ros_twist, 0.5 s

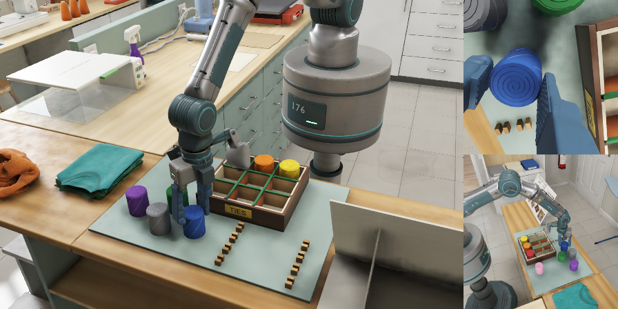R 684 82 68, 0 0 -100, -98 18 0, 51. Base. Camera 1172 685 703, -59 -60 -53, -70 72 -4

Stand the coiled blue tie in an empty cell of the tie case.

twist: {linear: {x: -0.019, y: 0.009, z: 0.059}, angular: {x: -0.01, y: -0.01, z: -0.10}}
gripper: {position: 0.043}
cmd_vel: {linear: {x: 0.000, y: 0.000}, angular: {z: 0.000}}
